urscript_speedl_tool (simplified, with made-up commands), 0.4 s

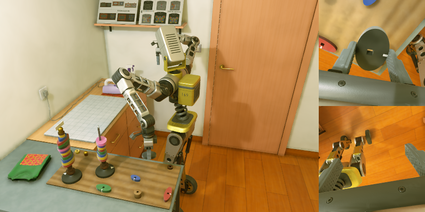R 5 638 1974, 0 100 0, 41 0 91, 110. L -72 879 1089, 0 100 0, -6 0 100, 53. Base. Camera 1894, -1 47 88, 100 2 0

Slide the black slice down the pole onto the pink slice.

right: speedl(in_tool([0.000, 0.000, 0.000, 0.00, 0.00, 0.00]), a=5)
right: rq_move(0)
left: speedl(in_tool([0.188, 0.042, -0.174, 0.00, 0.00, 1.18]), a=5)
left: rq_move(156)
set_base([0.000, 0.000, 0.000])
